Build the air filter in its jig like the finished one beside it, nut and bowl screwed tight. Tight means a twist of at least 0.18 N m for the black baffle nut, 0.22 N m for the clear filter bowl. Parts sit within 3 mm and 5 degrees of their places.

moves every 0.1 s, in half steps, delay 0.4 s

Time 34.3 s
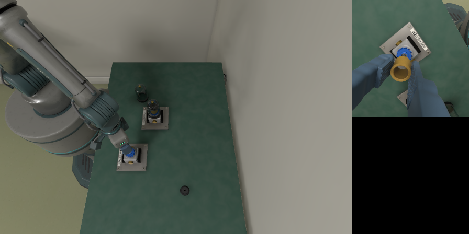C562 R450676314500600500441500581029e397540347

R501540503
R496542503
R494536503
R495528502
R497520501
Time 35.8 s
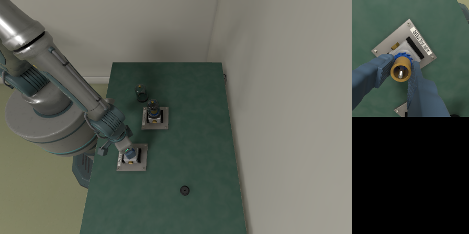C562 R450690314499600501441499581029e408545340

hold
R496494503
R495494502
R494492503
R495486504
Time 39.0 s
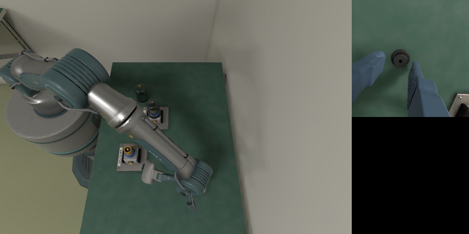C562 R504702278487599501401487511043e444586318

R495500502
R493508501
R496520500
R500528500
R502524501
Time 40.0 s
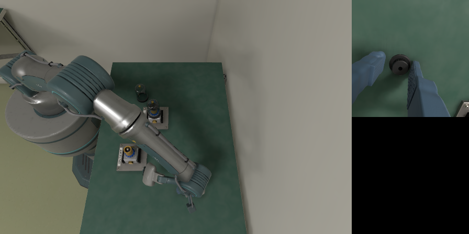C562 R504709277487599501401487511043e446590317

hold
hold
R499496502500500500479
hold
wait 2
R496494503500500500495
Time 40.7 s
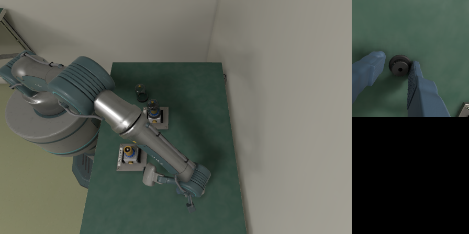C562 R504709277487599501401487511035e446590317

R496482503
R495464504500498500500
R477442512500486500500
R452426524500470500500
R427420537499452502500
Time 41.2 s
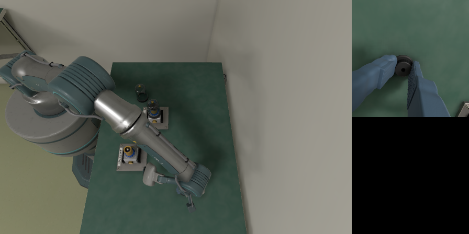C562 R504708277487599502402487511024e446589317

R411426549499440502500
R404436557500434504500
R401442559500434504500
R400448561500434504500
R397450562500434504500
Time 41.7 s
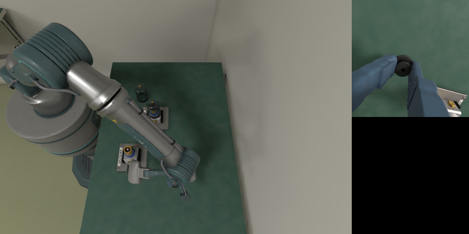C562 R491691284488599497403488479024e434568325

R400454561499434502500
R404462557499438502500
R419480546499456502500
R440500533501474503500
R467514518
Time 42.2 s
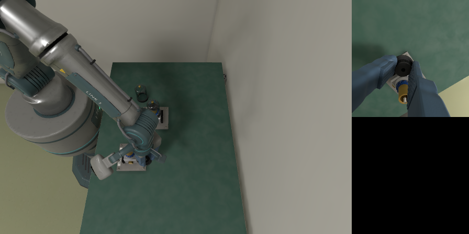C562 R465677300491599489434485427024e411547341

R487516507
R495512502
R496506500
R496502503
hold
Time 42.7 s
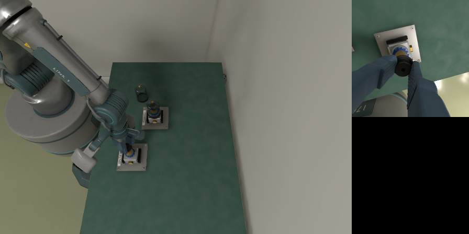C562 R452678308493599487452485414024e402542346

R499498502
hold
R497498501
R496502503
R495508504501500503500
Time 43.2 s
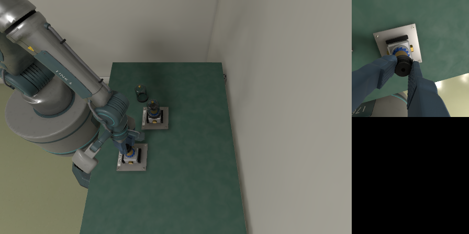C562 R451679308493599487452485414024e403542346

R495508504
R496506503
R496504503
R497504501
R497504501
R497502501
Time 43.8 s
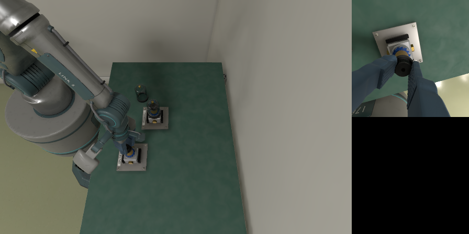C562 R451681308491599487452485413024e404543345

R497502501
hold
hold
R494502503500530500500
R490500506500562500500
R490500510500590500500
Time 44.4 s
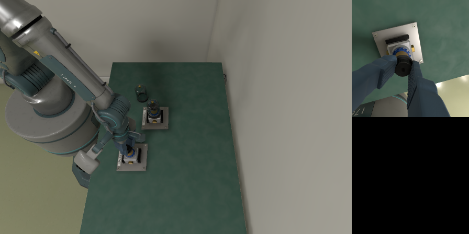C562 R451682308491599487452485413024e405543344

R489502512500608500500
R492500514500616500500
R495500513500618500500
R498500515500618500500
R501498514500618500500
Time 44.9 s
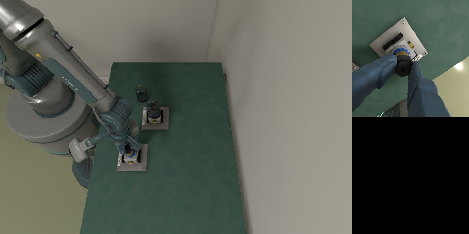C562 R450682310486599494411485457024e407544343

R504498514500618500500
R508498511501620498500
R510498510501620498500
R511498509500618500500
R511498504500616500500
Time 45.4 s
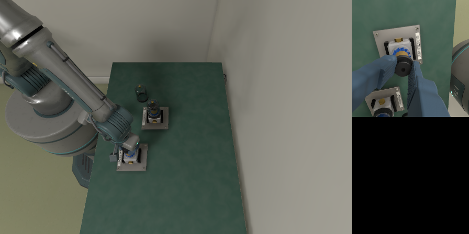C562 R450682313488599510421485559024e407545340

R512498502501616498500
R513498498501616498500
R510498494501616498500
R507498492499616497500
R505498491498616499500
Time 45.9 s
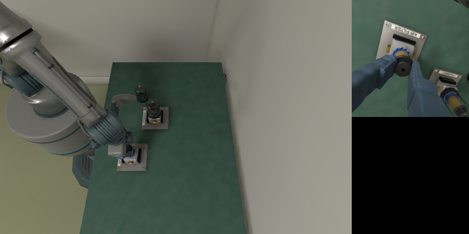C562 R453682315504599515517485597024e403544339

R501498489500610500500
R500498488501604498500
R497498489500600500500
R494498490500594500500
R493500492500590500500
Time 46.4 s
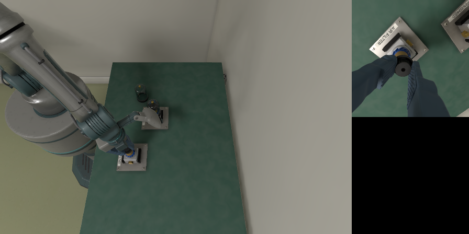C562 R456682312515599504593484532024e400542342

R490498492500590500500
R490498494500590500500
R487498495500592500500
R484498496500598500500
R483498497500598500500
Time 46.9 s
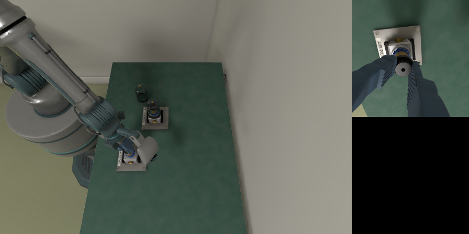C562 R456682309513599491584484448024e400541345

R483498497502586501500
R487498499501566503500
R488498500501536503500
R493498501
hold
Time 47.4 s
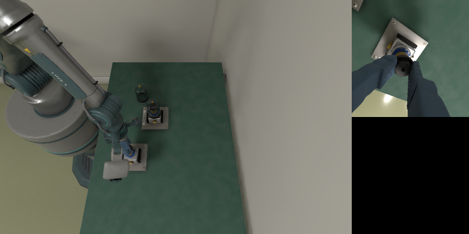C562 R453682308502599485515484402024e402542345

hold
R494498499499500502516
R494496499
R495494497499496502500
R497492496499490502500
R500490496500470500500
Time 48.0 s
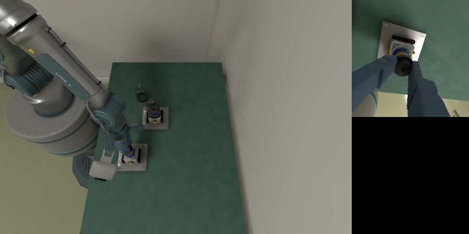C562 R453682308499599485499485401024e403542345

R505490496500446500500
R509496500500424500500
R512500507500410500500
R511500509501406498500
R509498509501408498500
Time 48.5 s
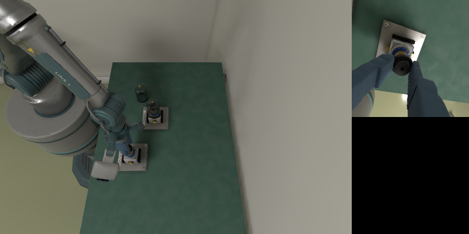C562 R453681307501599485514485402040e402542345

R508498511501408498500
R506498515501410498500
R503498515501410498500
R502496517501404498500
R496496519501398498500
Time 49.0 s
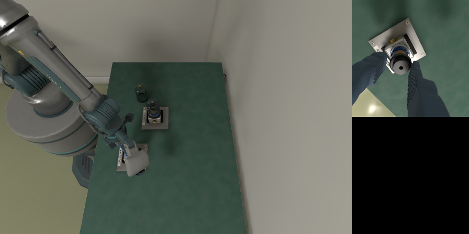C562 R456681308512599491581485443040e400541344

R494496519501392498500
R490496517502388501500
R488496514502388501500
R484498512502388501500
R482498508500386500500
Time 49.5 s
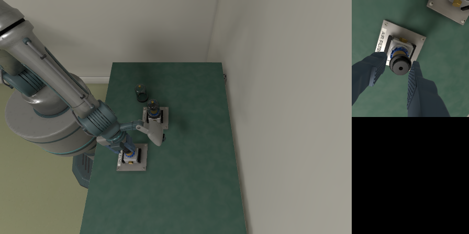C562 R457681313515599504595485528040e400542342

R480500507500386500500
R480500503500388500500
R480498498502388501500
R480498495501388503500
R482498492499388502500
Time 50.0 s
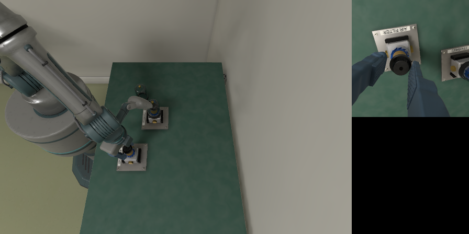C562 R453681315504599515522485596040e403543340

R484498491500388500500
R488498489500388500500
R492498486497388501500
R494498485497388501500
R499498486500400500500
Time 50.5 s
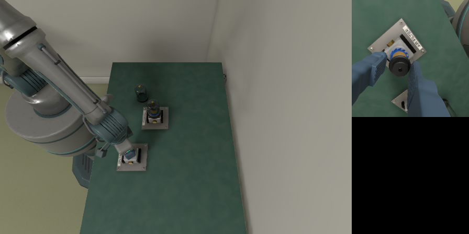C562 R448681314488599510421485559040e405544340

R501500489500420500500
R503500495498448499500
R500498500497478501500
hold
hold
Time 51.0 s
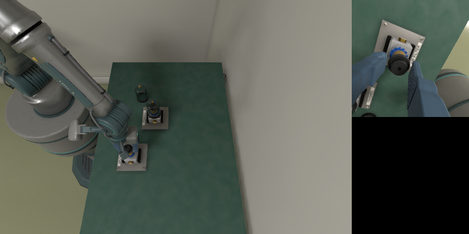C562 R448682310485599497404485476040e406544342

R502498501500502500482
R501500503501506498500
R499500506501528498500
R495498509500556500500
R495498513500584500493
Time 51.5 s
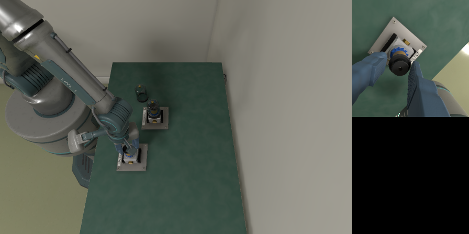C562 R448682309485599494409484461040e406544343

R496498516500604500500
R499498518500612500500
R502498517500614500500
R506498515500614500500
R508498514501612498500
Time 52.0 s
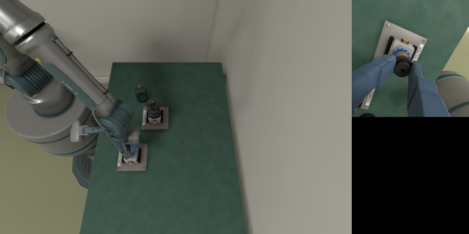C562 R449682311485599503403485518026e407545341

R510498510501612498500
R512498507501612498500
R513498505500612500500
R513498501500612500500
R513496498501612498500
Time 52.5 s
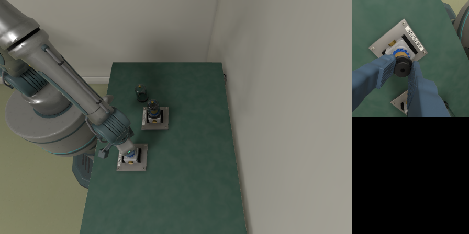C562 R451682314493599514458485589026e405544339

R512496495499612497500
R511498492498612499500
R509498489500610500500
R505498487499608497500
R502498488498604499500
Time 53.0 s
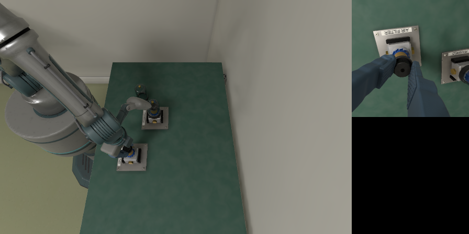C562 R455682315509599513557485581026e402543340

R500498488498598499500
R497498489498592499500
R494498490498590499500
R493498492501590498500
R490498492501590498500
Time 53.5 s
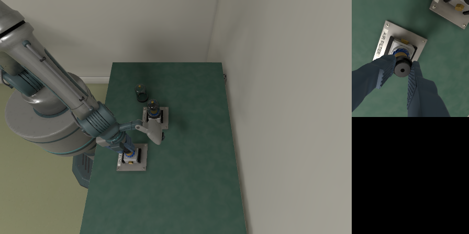C562 R457682311515599500599485495026e400542343

R488498493500594500500
R487498495499596502500
R486498497500590500500
R487498499500580500500
R488498500500556500500
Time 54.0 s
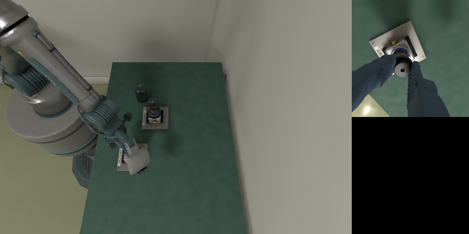C562 R455682308510599488562485423026e401541345

R492498502500526500500
R495498502
hold
hold
R496496500499500502514
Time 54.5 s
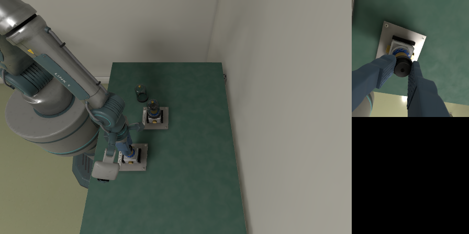C562 R453682307500599485499485401026e403542345

R496494500499498502500
R497494498500496500500
R498494499500490500500
R502494501500470500500
R505496503500448500500
R509498505500426500500
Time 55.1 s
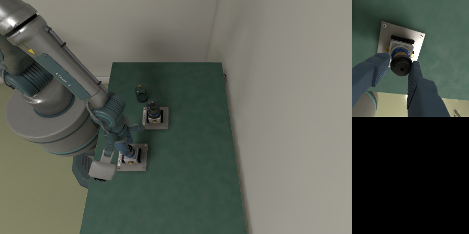C562 R453682307500599484499484401040e403542345

R512498507501410498500
R511496509501406498500
R509496509499406497500
R507496513499406497500
R504498514500406500500
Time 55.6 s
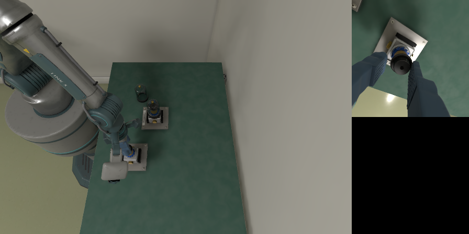C562 R455682308507599487550485415040e401541345

R503498515500404500500
R502498517501402498500
R498496515501400498500
R494496515500394500500
R491498516500390500500
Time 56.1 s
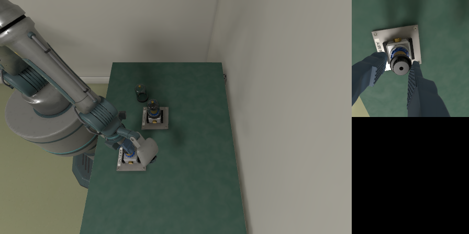C562 R457681310514599496596485475040e400541344

R487498516502388501500
R483498514502386501500
R481498510500386500500
R479498509500388500500
R480498503502388501500
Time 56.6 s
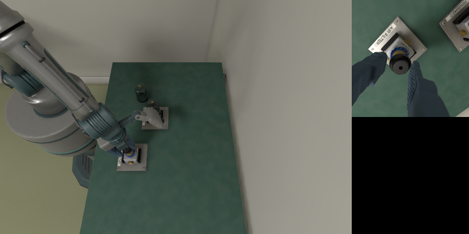C562 R456681314512599510574485565040e401542341

R480498498501388503500
R481500494499388502500
R483498493500388500500
R484498491500388500500
R486500488499388502500
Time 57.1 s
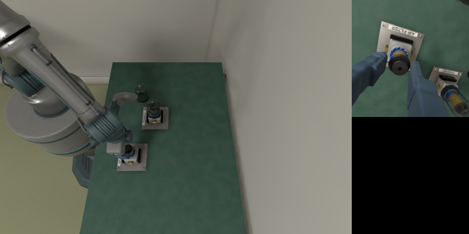C562 R451681316497599515479484597040e404544340

R490500485497388501500
R495498484497388501500
R499498486500402500500
R503500490500420500500
R504500493498450499500
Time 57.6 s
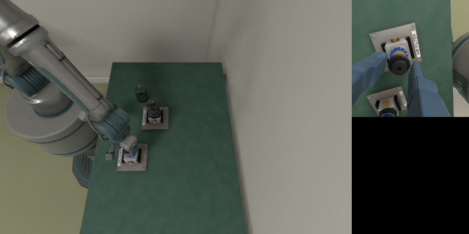C562 R448682313485599505406485530040e406544341

hold
hold
R499500502500502500482
R500502504500506500500
R499500506500530500500
